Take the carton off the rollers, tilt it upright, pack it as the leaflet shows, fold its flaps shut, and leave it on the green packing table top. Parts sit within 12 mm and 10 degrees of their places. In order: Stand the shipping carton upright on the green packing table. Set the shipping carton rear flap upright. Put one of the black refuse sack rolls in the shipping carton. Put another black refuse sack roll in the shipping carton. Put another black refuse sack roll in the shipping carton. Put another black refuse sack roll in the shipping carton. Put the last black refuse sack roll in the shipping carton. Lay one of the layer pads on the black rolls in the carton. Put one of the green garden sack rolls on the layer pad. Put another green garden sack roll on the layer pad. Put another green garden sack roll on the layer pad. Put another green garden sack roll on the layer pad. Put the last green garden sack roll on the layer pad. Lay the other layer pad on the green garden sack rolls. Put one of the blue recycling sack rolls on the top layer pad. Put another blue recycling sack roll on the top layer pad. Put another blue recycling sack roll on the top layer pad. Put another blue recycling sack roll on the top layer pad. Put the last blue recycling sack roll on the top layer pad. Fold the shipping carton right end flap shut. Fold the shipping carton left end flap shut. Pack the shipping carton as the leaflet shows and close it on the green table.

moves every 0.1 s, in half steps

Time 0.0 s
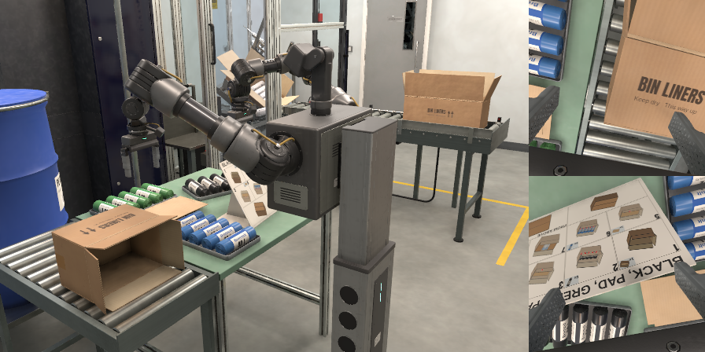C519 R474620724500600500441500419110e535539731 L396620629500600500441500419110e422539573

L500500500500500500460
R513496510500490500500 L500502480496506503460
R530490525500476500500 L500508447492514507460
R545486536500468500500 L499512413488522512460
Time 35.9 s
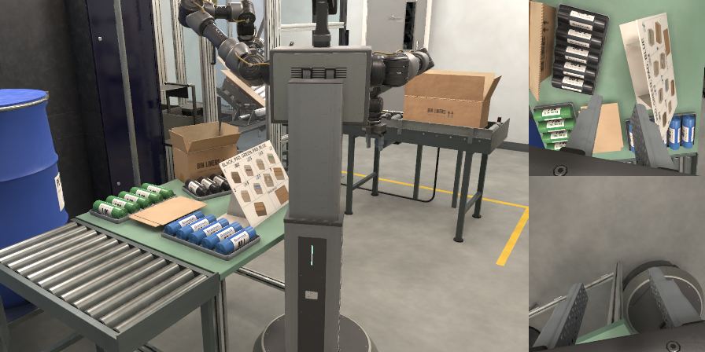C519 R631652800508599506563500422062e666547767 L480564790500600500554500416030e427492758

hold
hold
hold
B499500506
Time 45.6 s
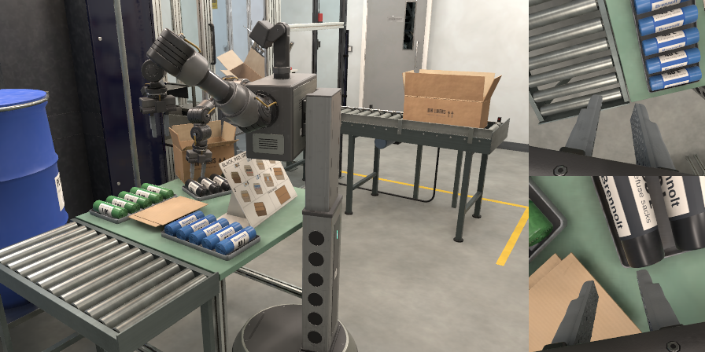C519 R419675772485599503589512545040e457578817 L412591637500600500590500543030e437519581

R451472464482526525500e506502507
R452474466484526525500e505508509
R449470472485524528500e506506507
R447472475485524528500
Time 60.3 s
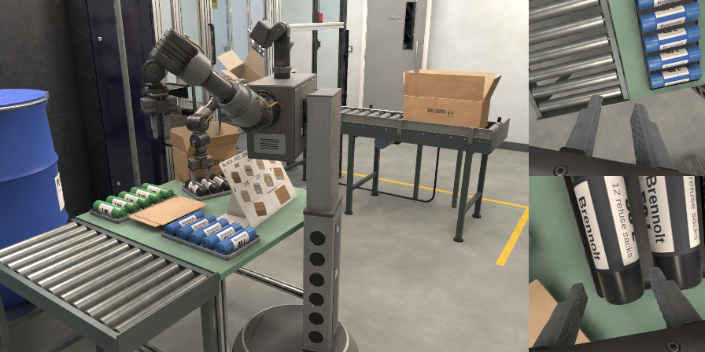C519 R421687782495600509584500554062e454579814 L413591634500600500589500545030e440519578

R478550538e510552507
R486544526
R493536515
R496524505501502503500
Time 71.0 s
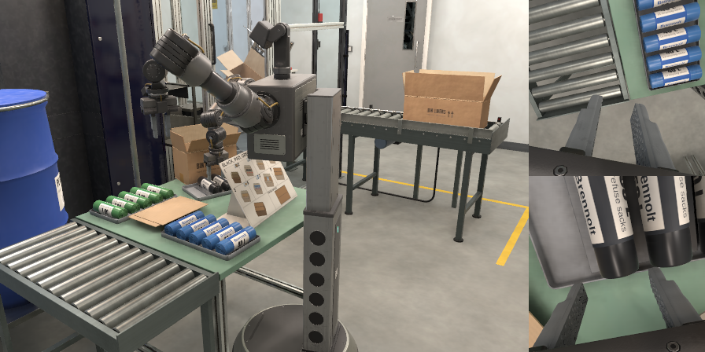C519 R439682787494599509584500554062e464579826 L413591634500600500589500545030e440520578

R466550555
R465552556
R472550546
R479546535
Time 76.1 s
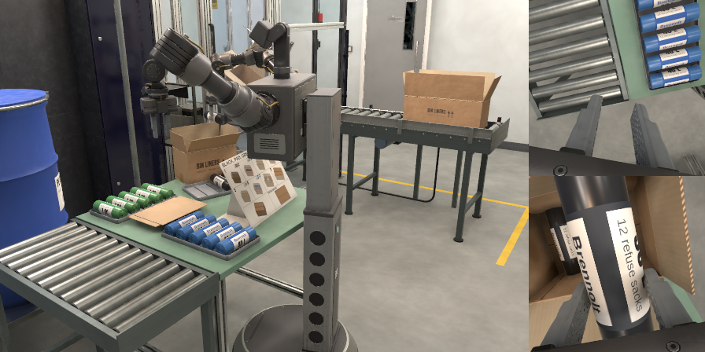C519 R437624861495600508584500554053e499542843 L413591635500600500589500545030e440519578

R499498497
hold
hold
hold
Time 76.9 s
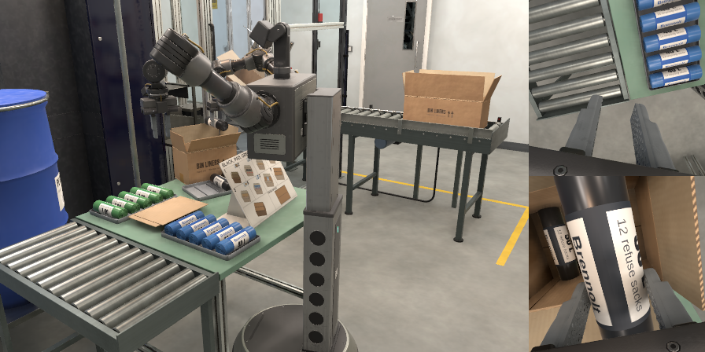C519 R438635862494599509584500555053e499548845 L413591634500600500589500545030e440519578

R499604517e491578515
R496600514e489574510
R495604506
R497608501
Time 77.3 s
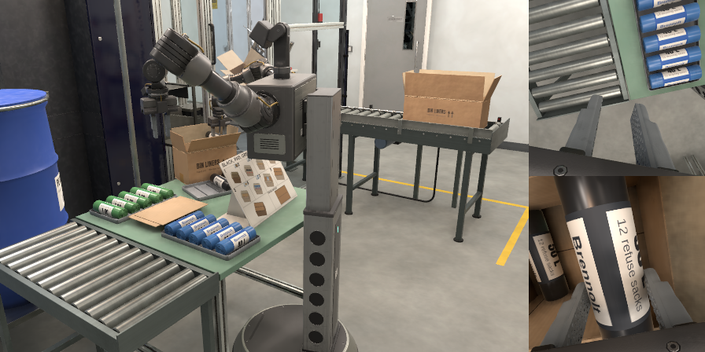C519 R437656864495600508584500555053e496563847 L413591635500600500589500545030e440519578

R500614500
R500614500
R500616500
R500612500
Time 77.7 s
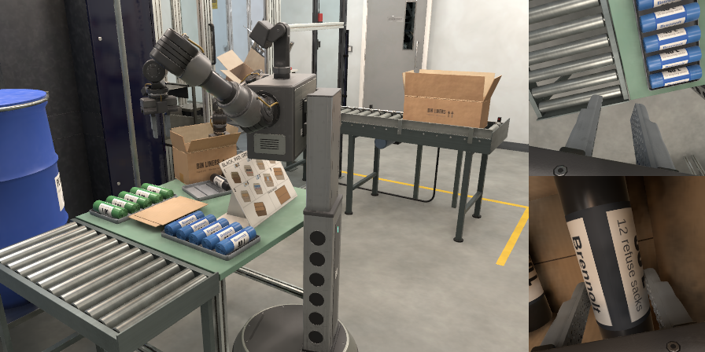C519 R437680865495600508584500555053e491577845 L413591635500600500589500545030e440519578

R501594498
R499570497
R498542499
R498526499502500501510
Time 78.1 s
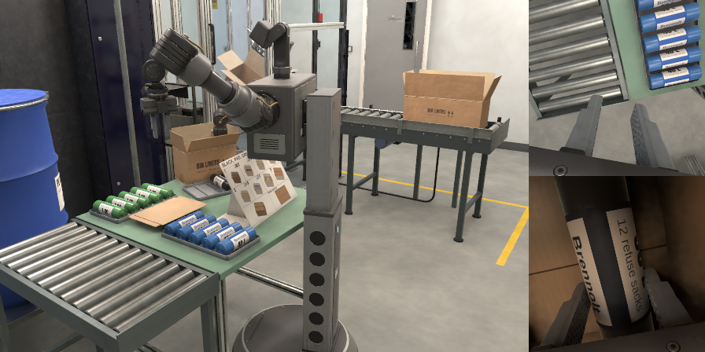C519 R437696864494599508584500555053e487588842 L413591635500600500589500545030e440519578

R498510499500502500506
hold
R500500500500500500500
hold
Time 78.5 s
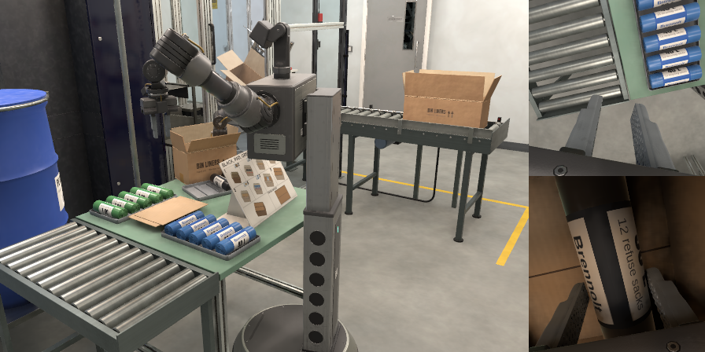C519 R437697864494599509584500554059e486589842 L413591634500600500589500545030e440519578

hold
hold
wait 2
R500470500
R500438500500500500503
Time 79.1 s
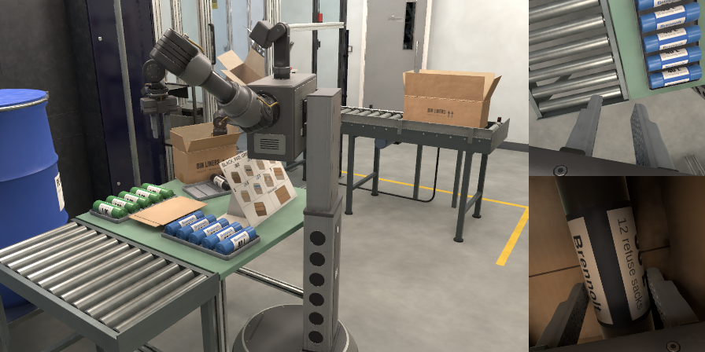C519 R437696864495599509584500554059e487588842 L413591635500600500589500545030e440519578

R498408499e520434518
R498398495e519430516
R496388494e520426514
R496390494
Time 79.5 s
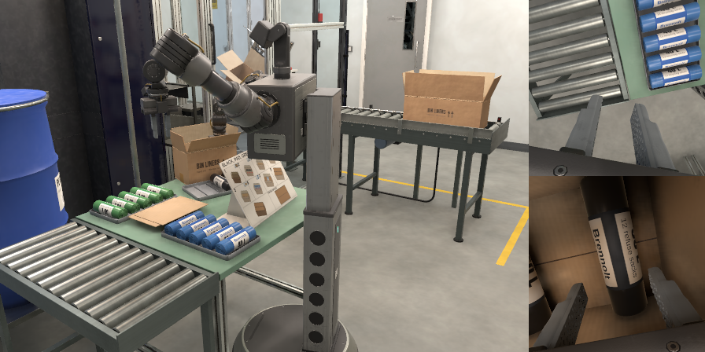C519 R436676864494599509584500554062e492575846 L413591634500600500589500545030e440520578

R494386495
R495390491
R500390480
R506394468
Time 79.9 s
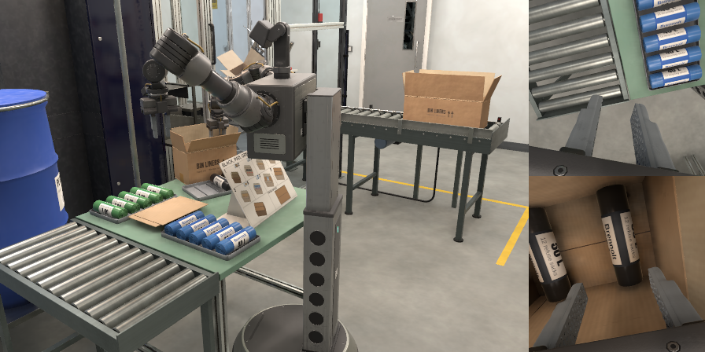C519 R436654862494599509584500554062e496562847 L413591635500600500589500545030e439519578

R512406446e524446500
R519424427e522454499
R526442411e522460499
R529458399e516456494
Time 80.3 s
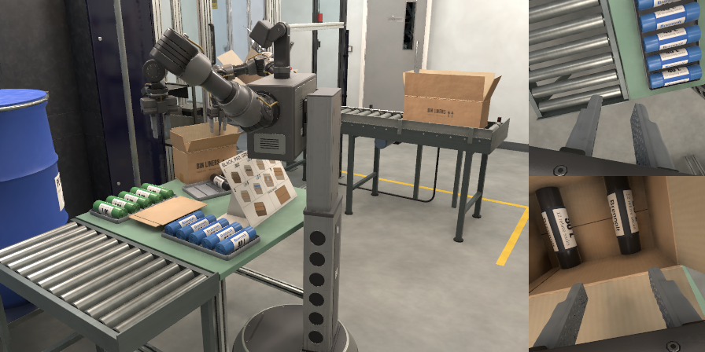C519 R439637848494599509584500554062e501553847 L413591634500600500589500545030e440519578

R532476394e506464492
R531488391
R531502391498502499500
R530516393
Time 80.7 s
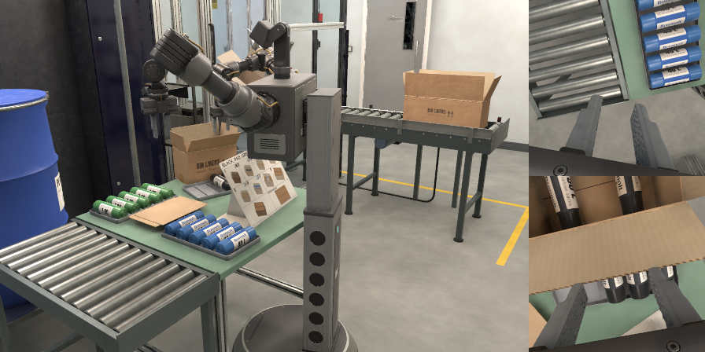C519 R445633830494599510584500554062e501547845 L413591634500600500589500545030e440519578

R525546408
R518574423
R508594435e438542482
R500598443e438550482
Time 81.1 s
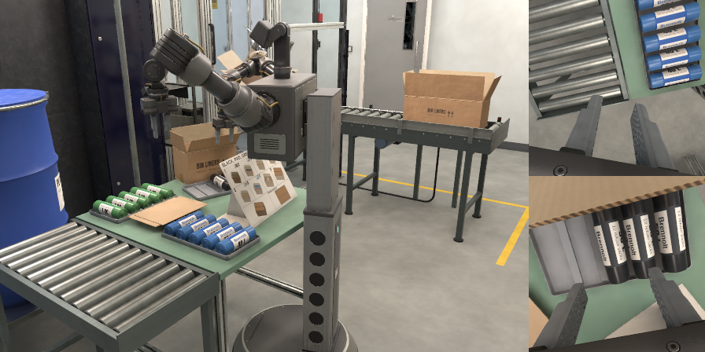C519 R449646811494599509584500554062e492553843 L413591634500600500589500545030e440519578

R499598445e439568480
R507598443e445576481
R523590442e452568480
R538586443
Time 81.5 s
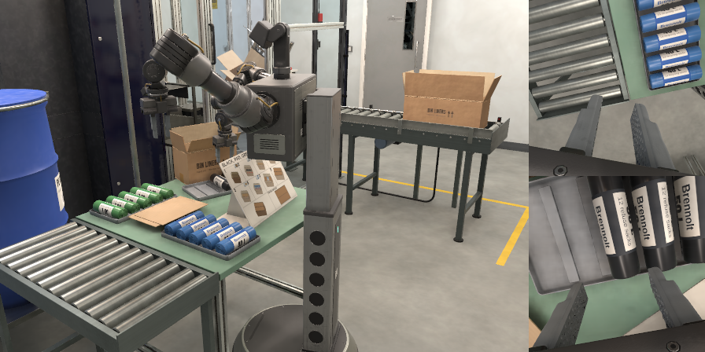C519 R450666799495599509584500554062e480566839 L413591634500600500589500545030e440519578

R532578460
R518572480
R505546494
hold
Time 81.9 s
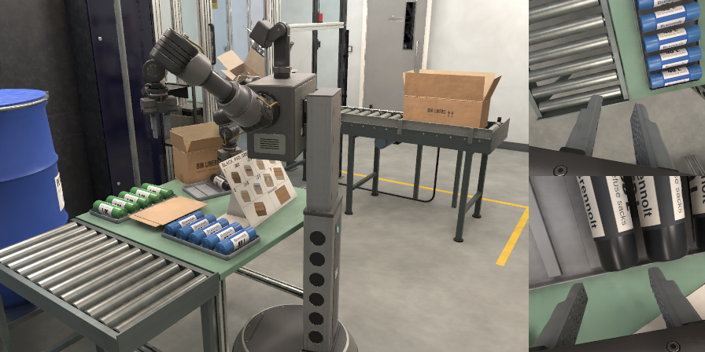C519 R455680794495599509584500554062e476578836 L413591634500600500589500545030e440519578

hold
hold
hold
hold
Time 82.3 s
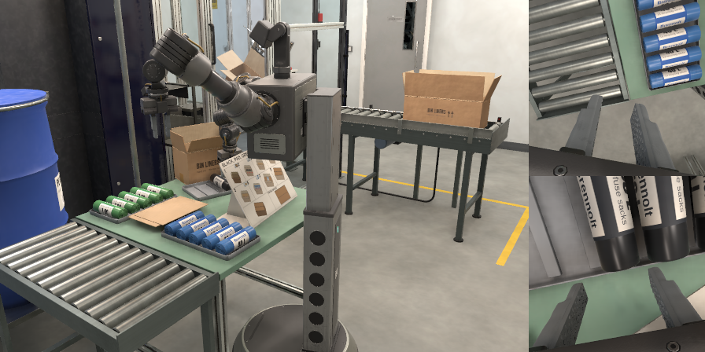C519 R455680794494599509584500554062e476578836 L413591634500600500589500545030e440519578

R487520523
R475538544
R470550559
R468550558
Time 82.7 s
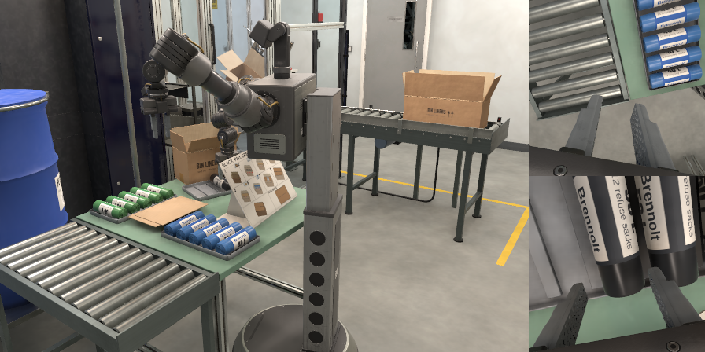C519 R451686801494599509584500554062e479582838 L413591634500600500589500545030e440519578

R473550549
R479546535e503522499
R488538516
R496528505
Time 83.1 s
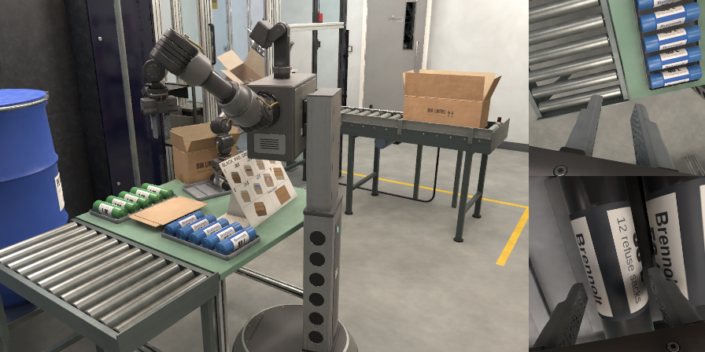C519 R446696808495599509584500554062e480586838 L413591634500600500589500545030e440519578

R500516500
hold
hold
R502500501500498500460
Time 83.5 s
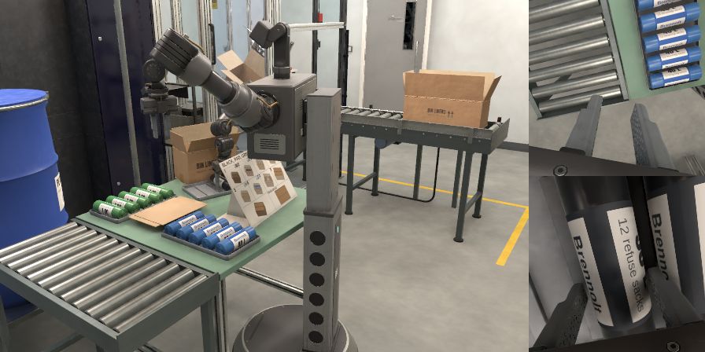C519 R446698808494599509584500554062e480588838 L413591635500600500589500545030e440519578

R502500501500500500460
R500500500500500500460
R500498500500500500490
R500498500500500500490
R500500500500500500490
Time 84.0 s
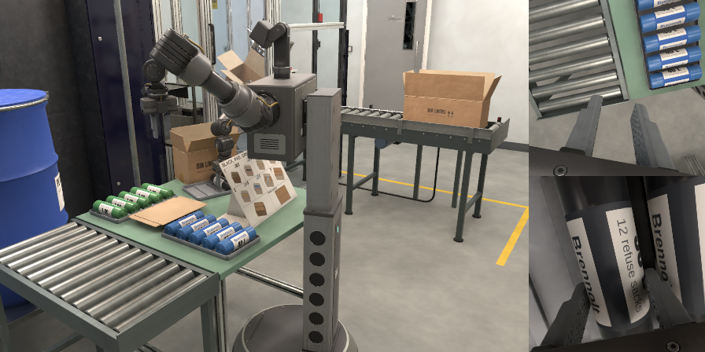C519 R447698808494599509584500554053e480588838 L413591635500600500589500545030e440519578

hold
hold
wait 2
R500482500
R502464496
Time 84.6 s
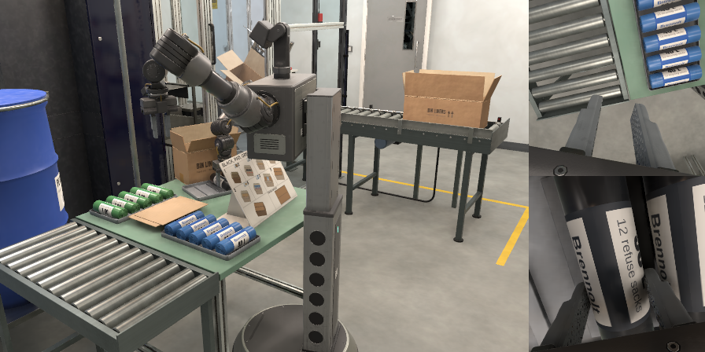C519 R446696808494599509584500554053e480587838 L413591635500600500589500545030e440519578

R512450479
R525444461
R533440447
R536434442e480460491
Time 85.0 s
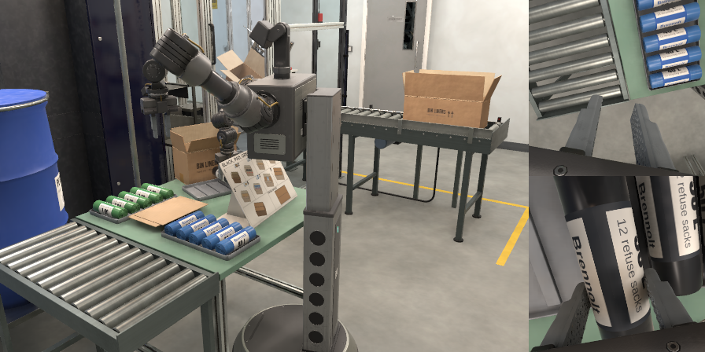C519 R452684800494599509584501554053e480581839 L413591635500600500589500545030e440519578

R531422453e479444488
R521404468
R509390485
R503386495
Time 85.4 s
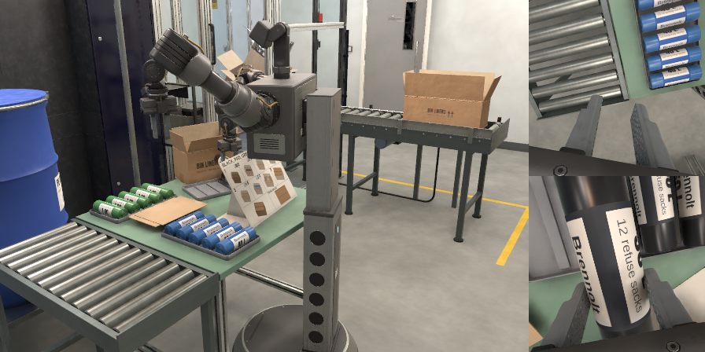C519 R455665795494599509584500554053e478569838 L413591634500600500589500545030e440519578

R500382500
R499382502e527408499
R496382503e531394490
R489386508e537392486
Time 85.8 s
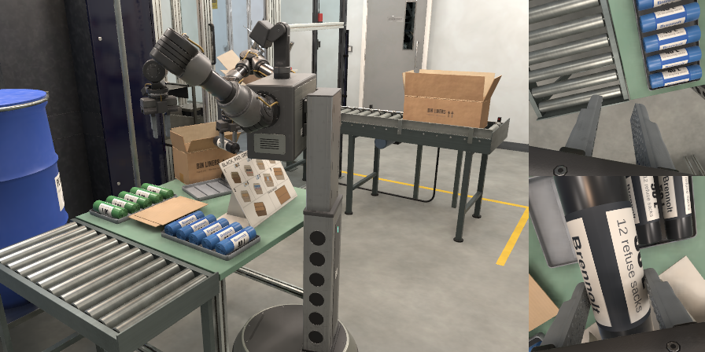C519 R455641795494599509584500554053e483550837 L413591635500600500589500545030e440519578

R470406530e542422495
R450432554e540460505
R449462582e542492519
R454478602e539504520
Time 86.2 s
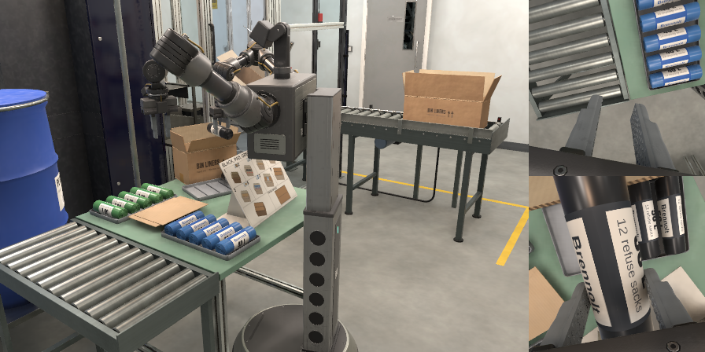C519 R446629807495600508584500554053e492539838 L413591634500600500589500545030e440519578

R454484609
R448486606
R444486602
R441488603
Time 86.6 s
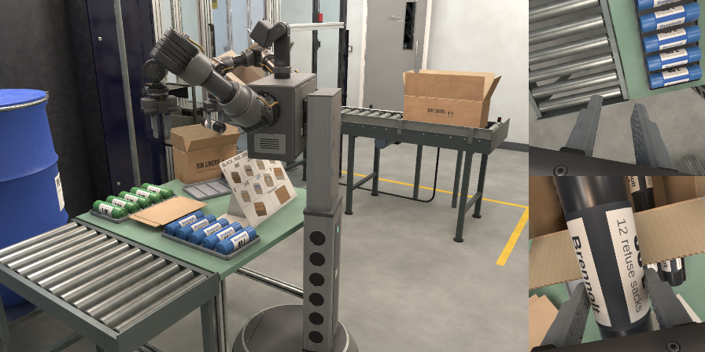C519 R436626828495600508584500554053e496541841 L414591635500600500589500545030e440519578

R439488602
R442490601
R448490593e461498480
R457490577
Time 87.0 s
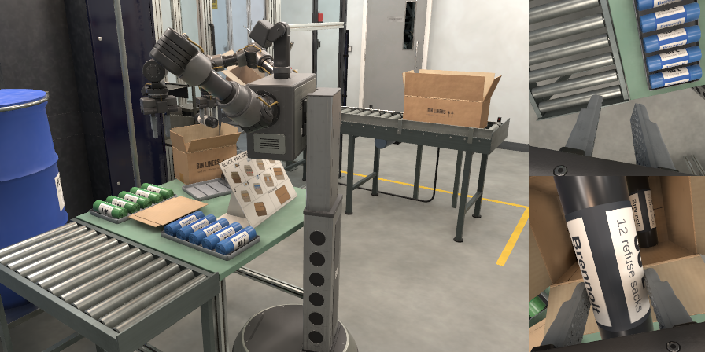C519 R425625848495600508584500554053e489542838 L413591635500600500589500545030e440519578

R473492545
hold
hold
hold
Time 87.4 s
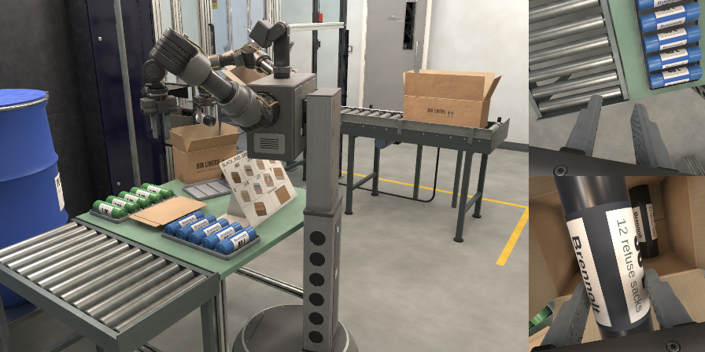C519 R423624851494599509584500554053e486542837 L413591634500600500589500545030e439519578

R500498500
R499516502
R497546501
R498576504
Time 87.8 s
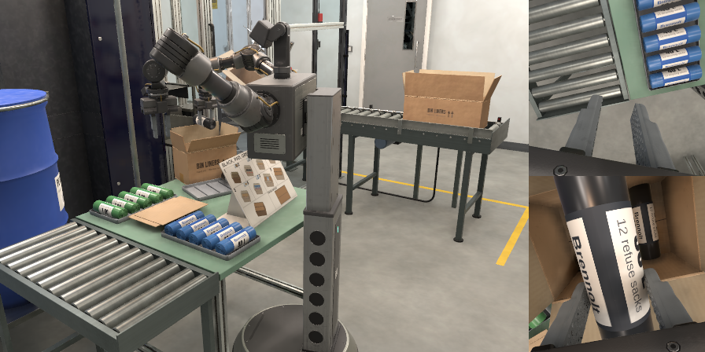C519 R423630852494599508584500554053e486545837 L413591634500600500589500545030e439519578

R496594505
R494602508e486570511
R492598512e483574508
R495598511e486580507
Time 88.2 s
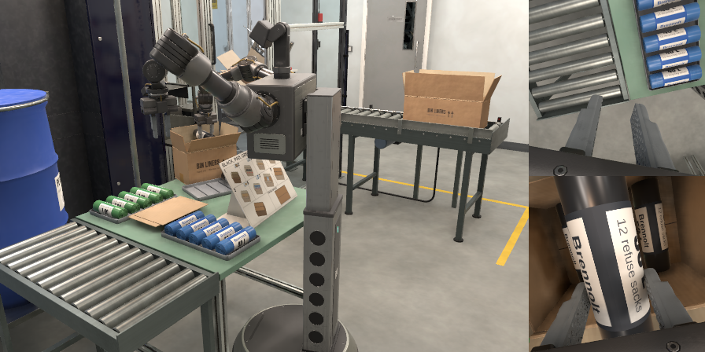C519 R421650854495600508584500554053e482558839 L413591635500600500589500545030e440519578

R497602505
R500608500
R500610500
R500610500
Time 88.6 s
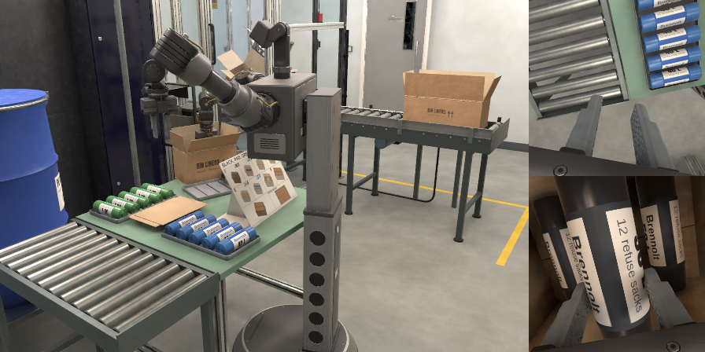C519 R421670854495600508584500554053e479573838 L413591635500600500589500545030e440519578

R500612500
R500602500
R501590498
R509566504
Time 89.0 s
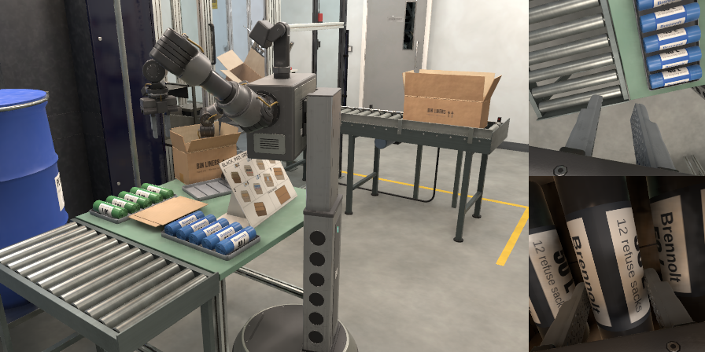C519 R421693854495600508584500554053e475587834 L413591635500600500589500545030e440519578

R524540515
R540518528
R549508532
R531502519
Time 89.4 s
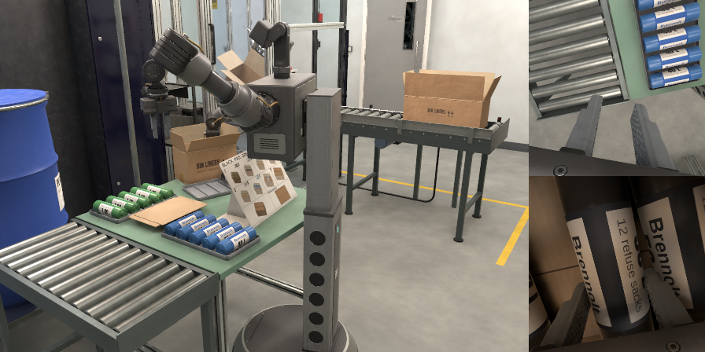C519 R429697859494599509584500554053e480591837 L413591635500600500589500545030e440519578

R490500493
R456498471
R443498462
R441498461
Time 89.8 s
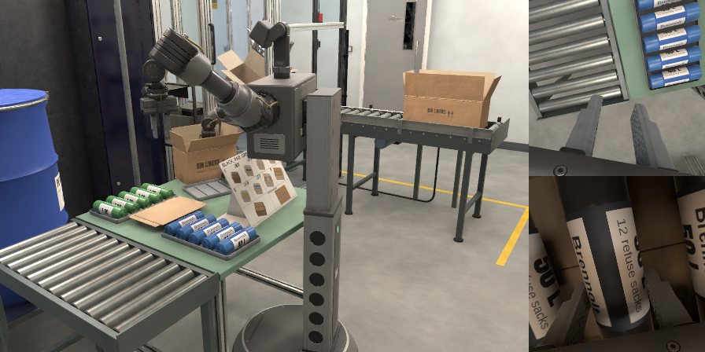C519 R421697854494599508584500554053e475592833 L413591634500600500589500545030e440519578

R441498461
R452500466
R468502479
R483502490500500500510
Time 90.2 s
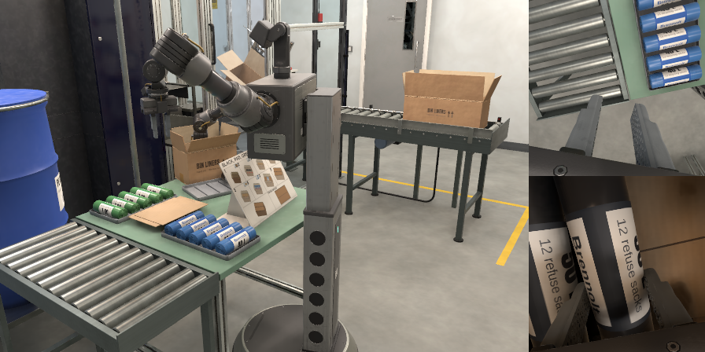C519 R412697848494599508584500554053e466595825 L413591635500600500589500545030e440519578

R495500497500500500506
hold
hold
hold
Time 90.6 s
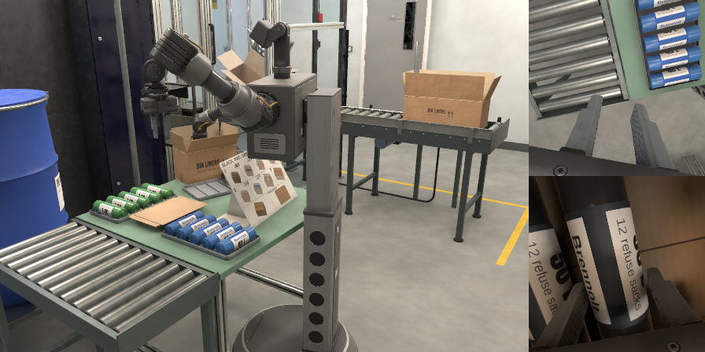C519 R412697848494599508584500554059e466595824 L413591635500600500589500545030e440519578

hold
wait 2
R502470501
R502438501500500500503e514442526
R502406501
